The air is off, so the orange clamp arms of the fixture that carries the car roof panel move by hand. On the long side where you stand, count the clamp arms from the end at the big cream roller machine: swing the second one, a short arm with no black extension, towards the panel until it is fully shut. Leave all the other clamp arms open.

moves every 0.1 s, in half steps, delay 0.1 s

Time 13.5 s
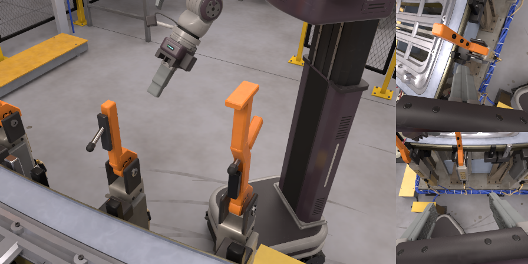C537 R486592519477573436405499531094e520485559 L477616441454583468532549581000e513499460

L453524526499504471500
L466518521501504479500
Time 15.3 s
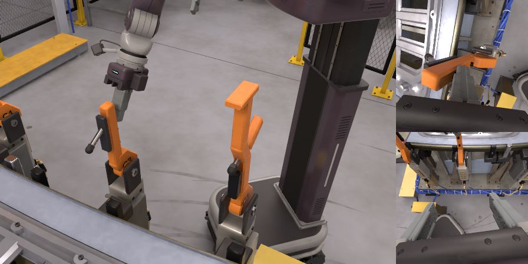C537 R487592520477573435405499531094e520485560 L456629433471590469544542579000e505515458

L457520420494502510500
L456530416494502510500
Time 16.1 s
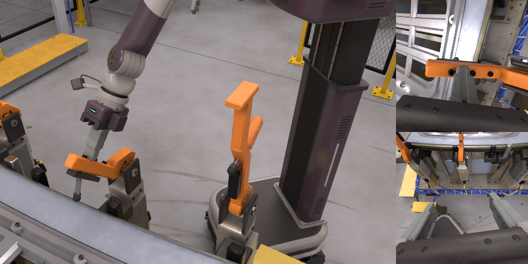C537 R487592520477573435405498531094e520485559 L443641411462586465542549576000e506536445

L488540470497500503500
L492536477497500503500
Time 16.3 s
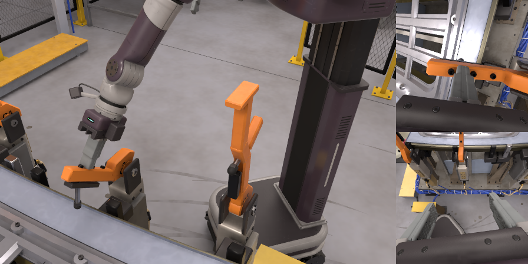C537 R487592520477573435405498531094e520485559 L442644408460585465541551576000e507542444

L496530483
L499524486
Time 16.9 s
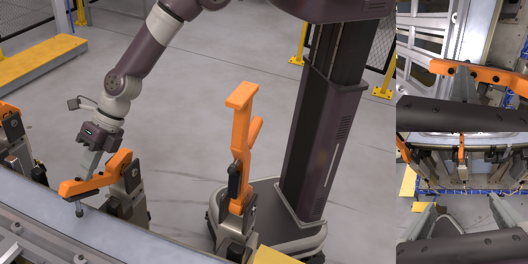C537 R486592520477573435405499531094e520485560 L440650405459584463540552575000e509553444

L502518493
L502518493
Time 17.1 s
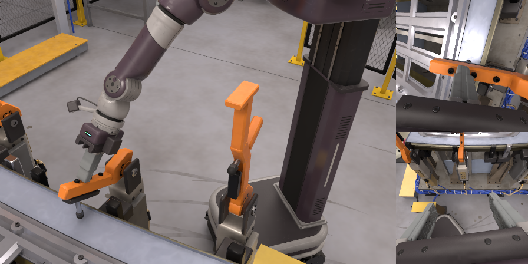C537 R486592520477573435405499531094e520485560 L440650405459584463540552575000e509553444

L502518493
L502518493
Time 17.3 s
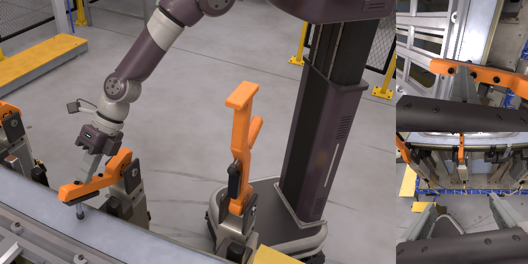C537 R486592520478573435405499531094e520485560 L440651404459584463540553575000e509555444

L503516495
hold
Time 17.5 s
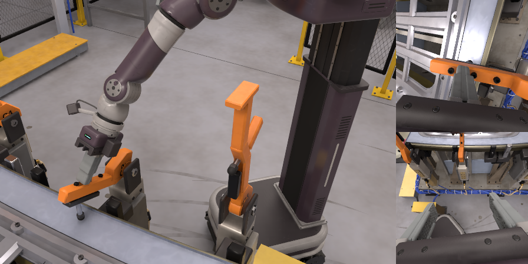C537 R487592520477573435405499531094e520485560 L440652404459584463540553575000e510556444

hold
L511490510
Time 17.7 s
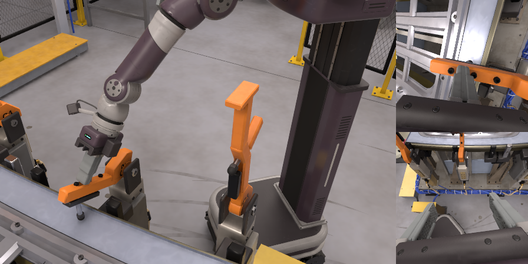C537 R487592520477573435405499531094e520485560 L440652404459584463540553575000e510556444

L519464526500500500540
L524434546500502502540
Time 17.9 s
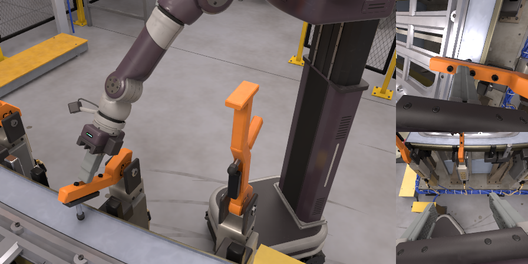C537 R486592519478573435405499531094e520485560 L441650405460584463541552575000e509553444

L535416559500502500540
L541408564502500500540
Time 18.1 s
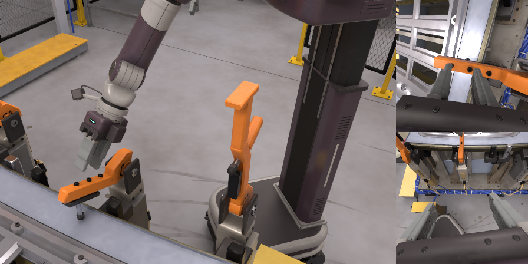C537 R486592518478573436405499531094e520485559 L443642410459584464541553574047e506541445

L540410562502498500540
L536420555501500498518
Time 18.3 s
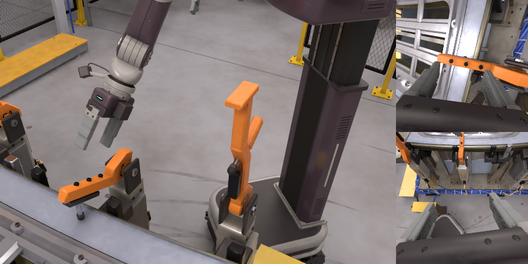C537 R486592519478573435405499531094e520484560 L447632417458583464541553575087e505528448

L532432548
L526448537
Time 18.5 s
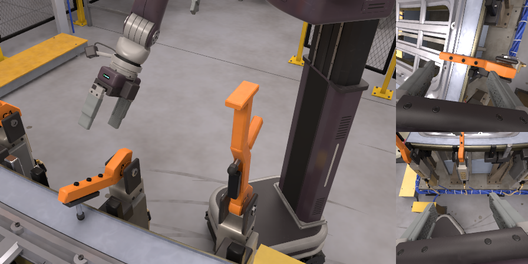C537 R486592519478573435405499531094e520484560 L450624423459584464541552575094e506517452

L519462526
L512478516500498500500
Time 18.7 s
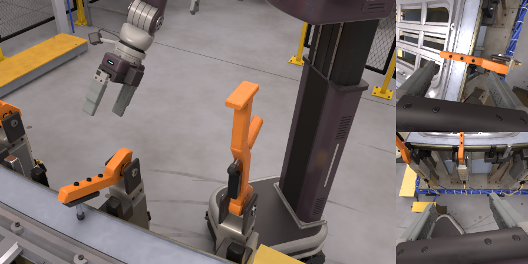C537 R486592519478573435405499531094e520484560 L452618427459584464541552575094e508510455

hold
L505498503
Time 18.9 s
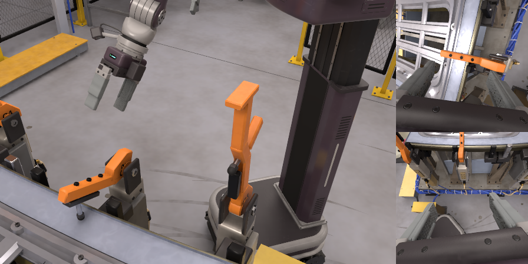C537 R486592519478573435405499531094e520484560 L453617428459584464540552575094e508507456

hold
hold
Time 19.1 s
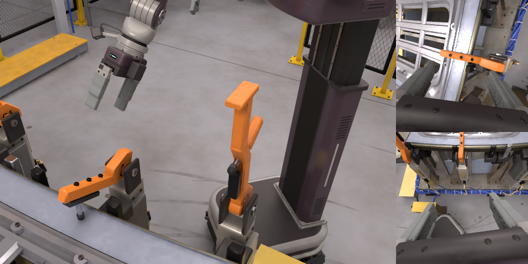C537 R486592519478573435405499531094e520484560 L453617428459584464541552575094e508507456

hold
hold
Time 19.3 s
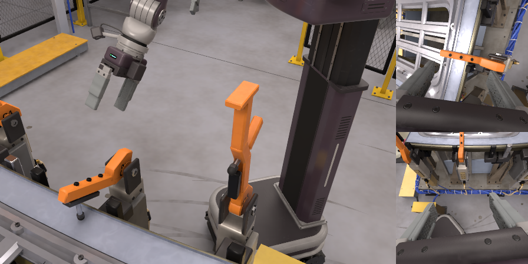C537 R486592519478573435405499531094e520484560 L453617428459584464541552575094e508507456

hold
hold
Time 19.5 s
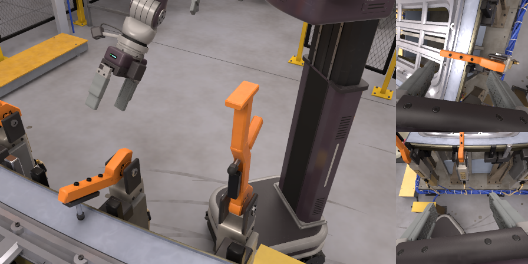C537 R486592519478573435405499531094e520484560 L453617428459584464541552575094e508507456

L502498500
hold
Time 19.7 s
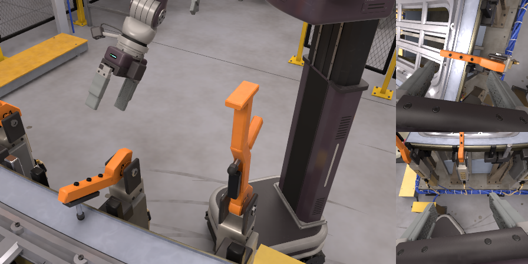C537 R486592519478573435405499531094e520484560 L453617428459584464541552575094e508507456

hold
hold
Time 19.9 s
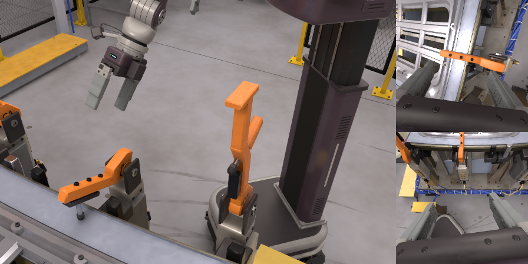C537 R486592519478573435405499531094e520484560 L453617428459584464541552575094e508507456

done
